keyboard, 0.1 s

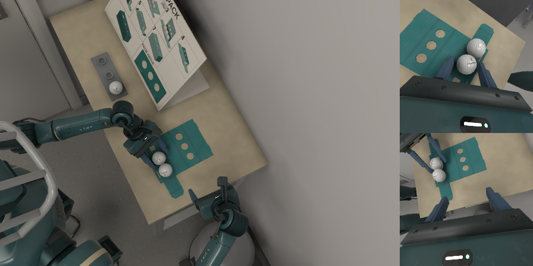R 136 1391 255, -26 77 58, 92 1 40, 88. L -11 1456 358, 50 75 -43, -64 -1 -77, 54. Base. Camera 1478, 8 95 29, 100 -8 0

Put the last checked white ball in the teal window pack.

L> a1 r2 w1
